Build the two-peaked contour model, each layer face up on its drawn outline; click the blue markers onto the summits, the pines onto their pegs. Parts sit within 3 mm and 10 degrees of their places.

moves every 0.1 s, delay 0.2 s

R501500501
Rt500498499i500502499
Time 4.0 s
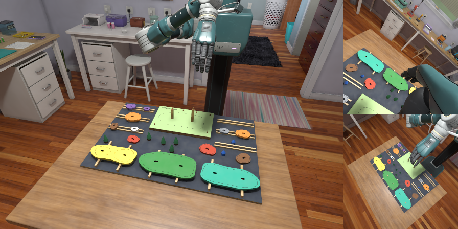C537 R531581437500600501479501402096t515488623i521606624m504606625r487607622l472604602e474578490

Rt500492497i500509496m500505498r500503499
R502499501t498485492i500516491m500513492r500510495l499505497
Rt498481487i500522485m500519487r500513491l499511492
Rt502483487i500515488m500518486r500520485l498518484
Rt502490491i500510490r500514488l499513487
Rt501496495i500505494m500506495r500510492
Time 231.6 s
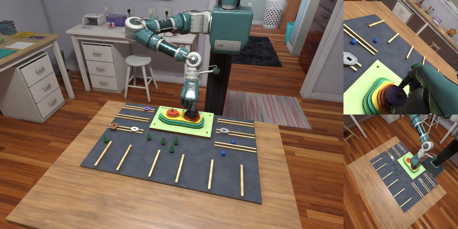C537 R522645448500600499483499401022t514521624i515572625m506544564r490542558l479542552e457574511

Rt500498500i500502500
Rt500497500i500503500
Rt500494500i500507500m500499503r500500502l500499502
Rm500499506r500499505l500500503
Rm500500506r500500504l500498505
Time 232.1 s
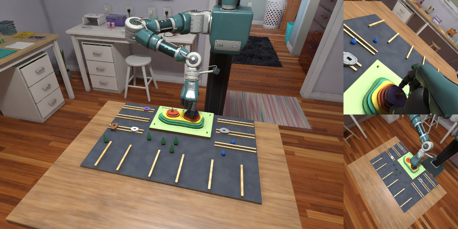C537 R522645448500600500483499401026t515518624i515575625m506544564r490542558l479542552e457574511

Ri500501500m500500506r500501503l500499503
Rm500500504r500500502
Rl500500502
hold
R501498501m500500501r500499501
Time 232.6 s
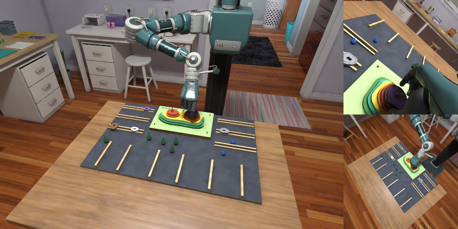C537 R522645448500600500483499401034t515513624i515580625m506543573r490542563l478540557e457574511

R501495501r500499501
R501490501r500499501l501499501
R502487501r500500501
R502484501r500500501
R501483500
R501484500
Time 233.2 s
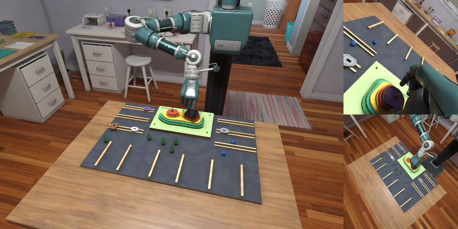C537 R522642448500600499483499401034t515513624i515580625m506543574r490541565l479539560e456572512

R501487500
R501491500
R501495501
hold
hold
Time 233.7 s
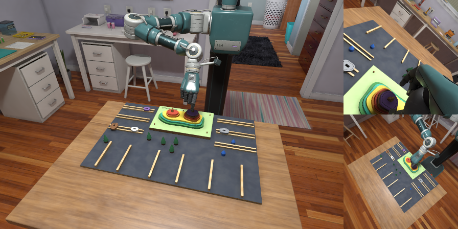C537 R522635447500600499483499401034t515513624i515580625m506543574r490541566l479539560e456569513

hold
R499500500t500498500i500502500
R497500500
R492500500
R488500500
R482500499e491498517
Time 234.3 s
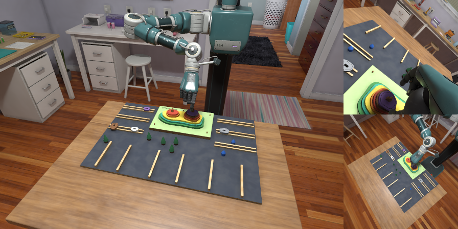C537 R521635447499600500483499401036t515511624i515582625m506543574r490541566l479539560e456569513

R478500499
R472499498
R467500498
R462499497
R459499497
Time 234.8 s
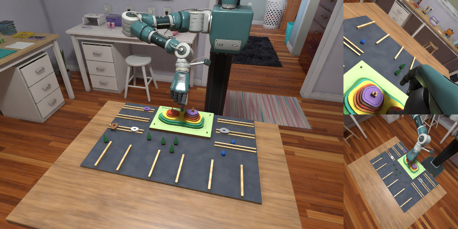C537 R510635446499600500483500401037t515511624i515582625m506543574r490541566l479539560e452569522

R456498496500500500500
R455499496
R454499496
R454500496
R454499497
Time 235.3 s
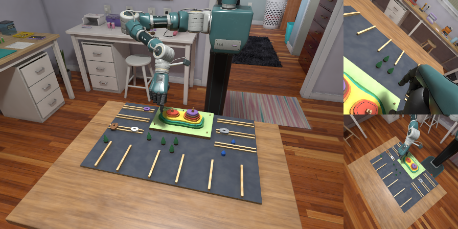C537 R490635445500600500483500401037t515511624i515582625m506543574r490541566l479539560e447571536

R455499497
R455498497
R455498497
R455499497
R456500497e501498502
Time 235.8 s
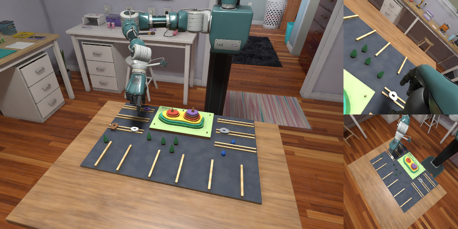C537 R463634442500600500483500401037t515511624i515582625m506543574r490541566l479539560e446572545

R456503497500501501500e501497498
R457508497
R463519498
R470527498500500500500
R481532499
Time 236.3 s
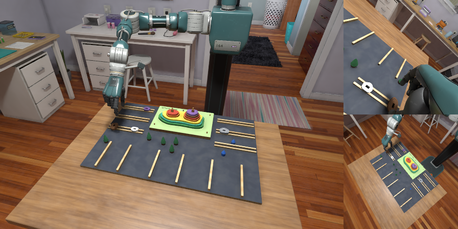C537 R440637440500600500482500402037t515511624i515582625m506543574r490541566l479539560e446572546

R490532499
R497530500
R500526501
R501520501
R502516501
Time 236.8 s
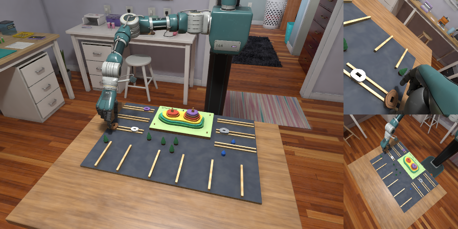C537 R432653440500600501483501402037t515511624i515582625m506543574r490541566l479539560e446576541

R502510501
R501506501
hold
R502500501
hold
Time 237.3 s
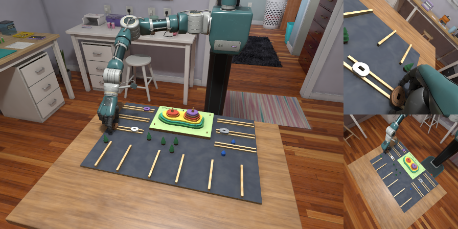C537 R432660440500600500483500402037t515511624i515582625m506543574r490541566l479539560e447578539

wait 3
Rt500506500i500494500
Rt500512500i500489500
Rt500512500i500488500
Rt500503500i500497500m500500499l500500499
Rt501505499i501494499m500500497r500500497l500500497
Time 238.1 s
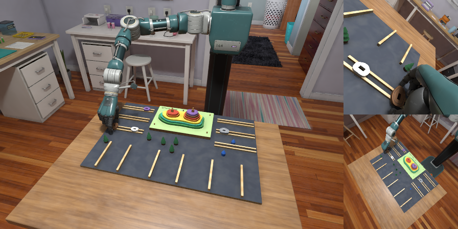C537 R432660440500600500483500402029t515516624i515577625m506543574r490541566l479539560e447578538

hold
Rt501508499i501492499m500500497r500500497l501500497
Rm500500497r500500497l501501497
Rm500500497
Rm500500497r500500497l500500498
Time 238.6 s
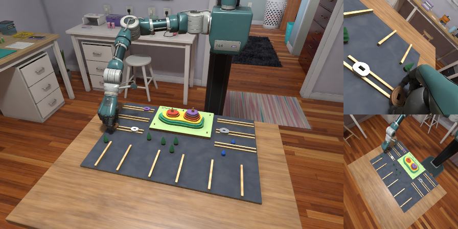C537 R432660440500600500482500402024t515519624i515574625m506543571r490540562l479539556e447578539

Rt500507499m500500497r500501497l500501498
hold
R501498501m500501498
R502497501
R502495501
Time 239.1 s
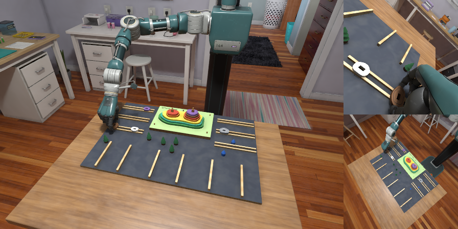C537 R432660440500600500483500402024t515520624i515574625m506544566r490541558l479541553e447578539

R502494501
R501492500
R502491500
R502490501
R501490501e499495500
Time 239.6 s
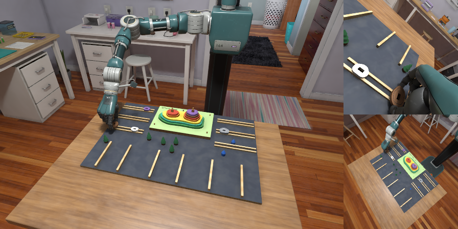C537 R432657440500600500482500402025t515520624i515574625m506544565r490541558l479541553e447578539

R501491501
R502492500
R502494501
R502495501
R502496501
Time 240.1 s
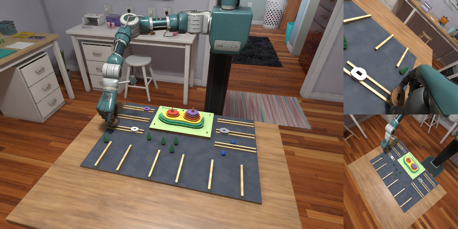C537 R432653440500600500483500402025t515520624i515574625m506544565r490541558l479541553e446576540

hold
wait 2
R502497501
R502494501
R503490501
R504486501
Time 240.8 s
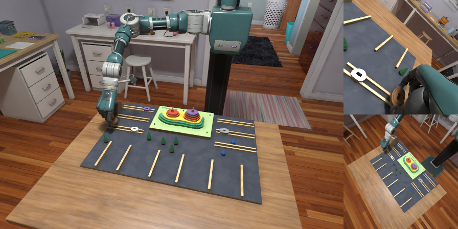C537 R432652440500600500482500402025t515520624i515574625m506544565r490541558l479541553e446576541

R505481502
R507477502500498500500
R512475503500493500500
R519474504500487500500
R524480506500483500500
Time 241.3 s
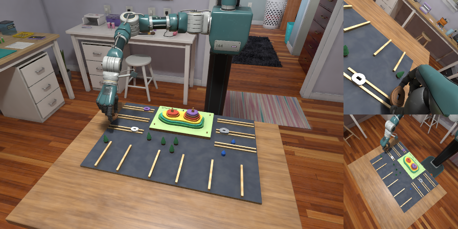C537 R434645440500600500483500401025t515520624i515574625m506544565r490541558l479541553e446574543

R528487507500480500500
R529495507501479500500
R528498507501480500500
R527500506500480500500
R526500506500480500500
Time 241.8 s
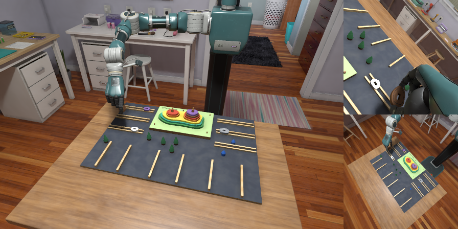C537 R445636442499600500513500401025t515520624i515574625m506544565r490541558l479541553e446574547

R525500507500479500500e501498496
R525500506500479500500
R524500505500480499500
R524501505500480499500
R524499505500480500500
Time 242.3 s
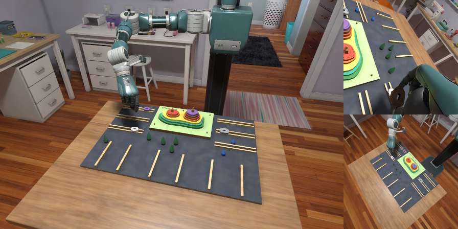C537 R458636445498600500548501412025t515520624i515574625m506544565r490541558l479541553e446573546

R525499506500480500500
R526499506500480500500
R526500506501479500500
R527500506501479500500
R529500506500480500500
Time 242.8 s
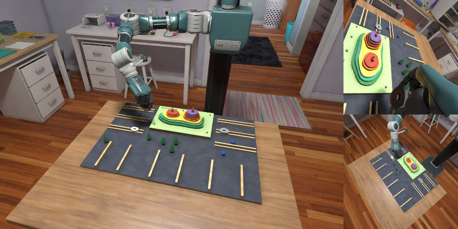C537 R470637447499600499575500434025t515520624i515574625m506544565r490541558l479541553e446574541

R532500507500480500500
R534500508500481500500
R535500508500485500500
R534500508500490500500
R530500507500495500500
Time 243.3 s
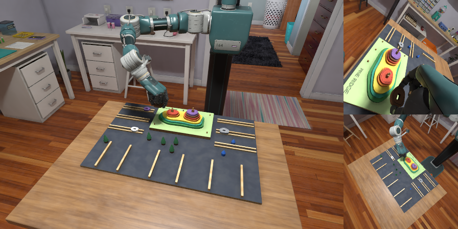C537 R485637450499600499594501465025t515520624i515574625m506544565r490541558l479541553e447575535

R526501506
R519504505
R512508503
R506508502
R503505501
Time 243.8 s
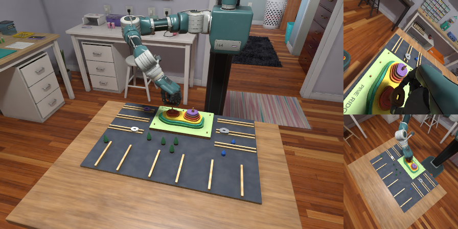C537 R499638453499600499597501474025t515520624i515574625m506544565r490541558l479541553e448576532

R501502501
Re501493497
Re501493497
R501499500e500493497
hold
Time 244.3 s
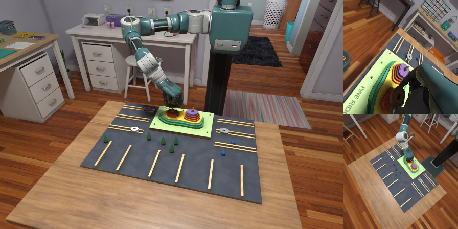C537 R500641454499600499597501474025t515520624i515574625m506544565r490541558l479541553e448577531

hold
hold
R500500500
hold
R501500499
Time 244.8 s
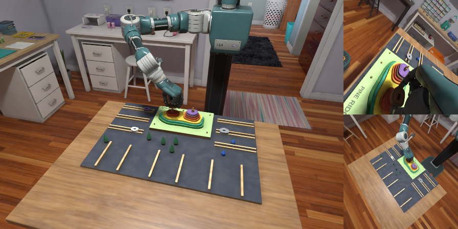C537 R500641453499600499597501474025t515520624i515574625m506544565r490541558l479541553e448575531

R501501499
R501502499
R501503500
R501503501
R501504501
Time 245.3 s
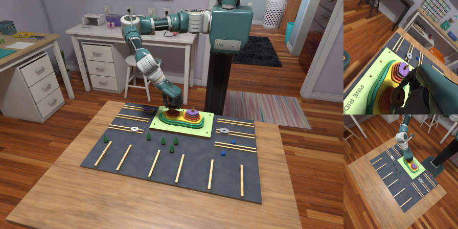C537 R500642453499600499597501474025t515520624i515574625m506544565r490541558l479541553e449575530

R501504501
R501504501
hold
hold
hold
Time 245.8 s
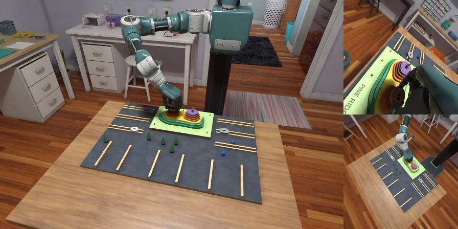C537 R500644453499600499597501474025t515520624i515574625m506544565r490541558l479541553e449576530

hold
R501499500500500499500
hold
R501501501500500499500
R502502501
R501503501
R501502500
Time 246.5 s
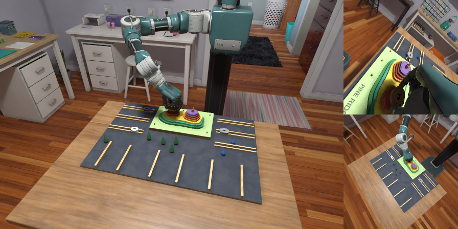C537 R500644453500600499597500474025t515520624i515574625m506544565r490541558l479541553e449576530

R501503501
R502503501
R502504501
R501503501
R501504501
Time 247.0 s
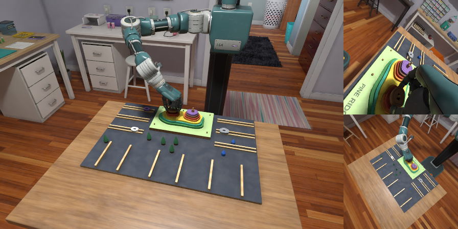C537 R500646453501600499597499474025t515520624i515574625m506544565r490541558l479541553e449577530

R501503501
R501499501
hold
hold
hold
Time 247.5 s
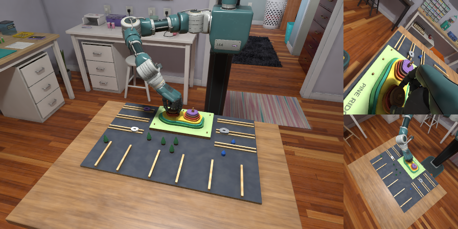C537 R500647453500600499597499474025t515520624i515574625m506544565r490541558l479541553e449577530

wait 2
Rt501506499i500494499m500500499r500501499l500501499
Rt501502500i500498500l500500499
Rt500499500i500501500m500500501r500499500l500500501
Rt500499500m500500501r500499501l500499501
Rt500498500i501502500
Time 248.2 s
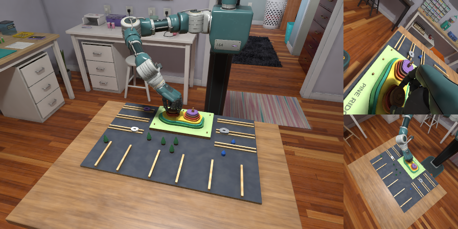C537 R500647453500600499597499474025t515519624i515574625m506545565r490542558l479541552e449577530

Rt500497500i500502500
Rt500495500i500504500
Rt500493500i500506500m500499504r500500502l501499502
Rt500495500i500505500m500500506r500498503l501499504
Rm500500506r500498503l500500503
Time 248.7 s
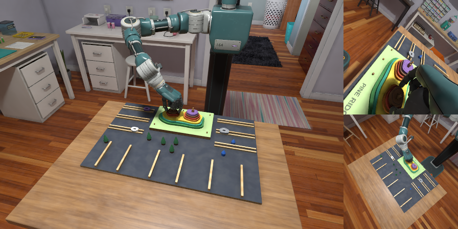C537 R500647453500600499597499474029t515517624i515577626m506544566r490541559l478540553e449577530

Rm500500504r500499503l500500503
Rm500499503
Rr500500502l500500502
R501498501m500500501r500500502l500500502
R501496500
R501492500
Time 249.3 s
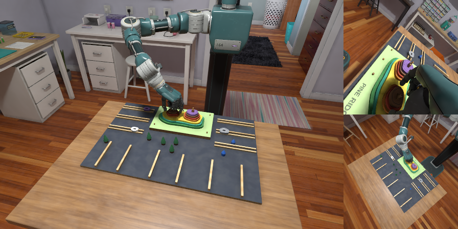C537 R500647453501600499597499474037t515511624i515582626m506543574r490539563l479539558e449577530

R501488500r500501501
R502483501
R502480501
R501480501
R501483501
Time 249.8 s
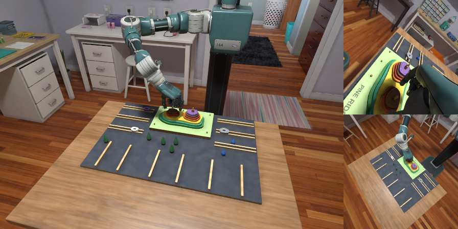C537 R500642453501600499597499474037t515511624i515582626m506543574r490540565l479539560e449576530

R501488502
R501492501
hold
hold
hold
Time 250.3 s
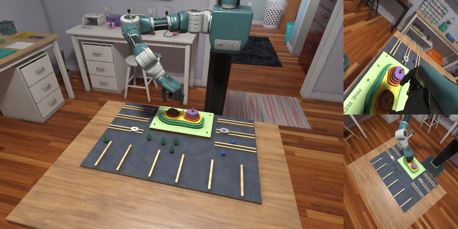C537 R500635453500600499597499474037t515511624i515582626m506543574r490540566l479539560e448574532

R503500500500499500500t500504500i499496500
R506500499500498500500t500505500
R510499498500496500500i500495500
R513499497500494500500t500502500
R516499495500492500500t501506499i501493499m500500498r500500498l500500498
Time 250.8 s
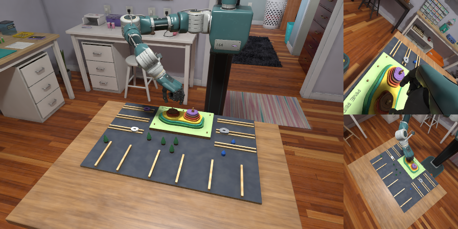C537 R501635452501600499597499476032t515514624i515579626m506543574r490540566l479539560e448574531

R518500494500491501500t500499500i500499500m500500501r500500501l500499500e506498480
R520500494500489501500t500501500i500501500m500500501r500500501e509498477
R522500493500486500500m500500501l500500501e510499475
R523500493500484500500
R524499493500483500500
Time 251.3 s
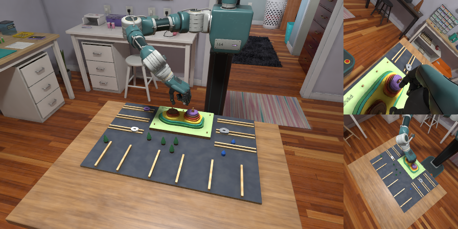C537 R510635449500600500600500492028t515517624i515576625m506543574r490540566l478539559e451574522

R524499493500482500500
R523500493500481500500
R523500493500481500500
R522500493500481501500e520499472
R522499493499481501500
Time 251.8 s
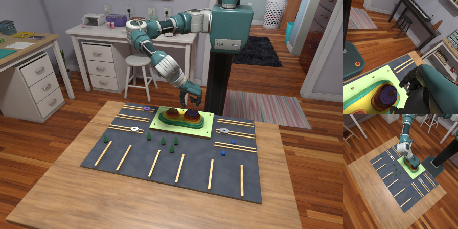C537 R521635445501600500597499524028t515517624i515577625m506543574r490540566l478539560e459575507

R522499493499481500500
R522499494500481500500
R521500494500481501500
R521500493500481501500
R522500493500481500500e528499477
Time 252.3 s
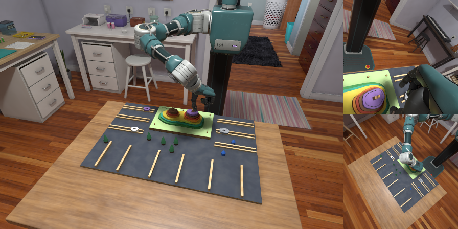C537 R532635441500600500584500555028t515517624i515577625m506543574r490540566l478539560e470576494

R522499493500481500500
R522499493500481501500
R523501493500481501500
R525503493500481500500
R525506492499481500500
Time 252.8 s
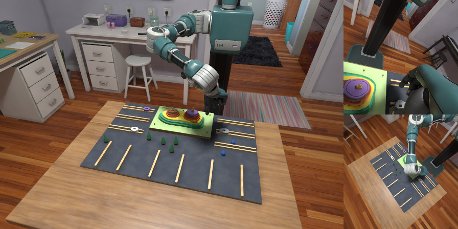C537 R543635437500600500560500580028t515517624i515577625m506543574r490540566l478539560e485576482

R525511492499481500500
R524519492500481501500e542509485
R522526493500483501500e542511487
R516531495499489500500e530515493
R509532499499496500500e518517497
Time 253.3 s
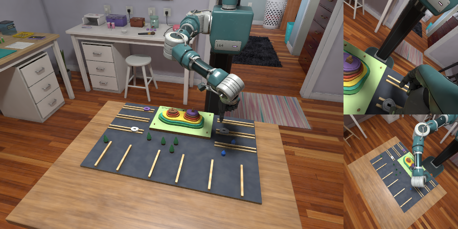C537 R555641433500600500530500595028t515517624i515577625m506543574r490540566l478539560e503579473

R503531501
R501525500
R501520500
R501515501
R501510502
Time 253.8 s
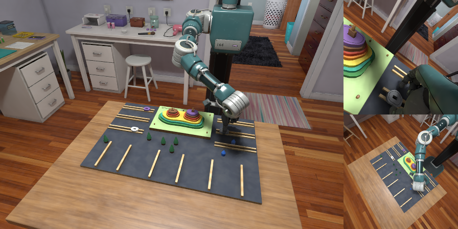C537 R558655432500600499524501597028t515517624i515577625m506543574r490540566l478539560e513587471

R501506501
R501503501
hold
hold
hold
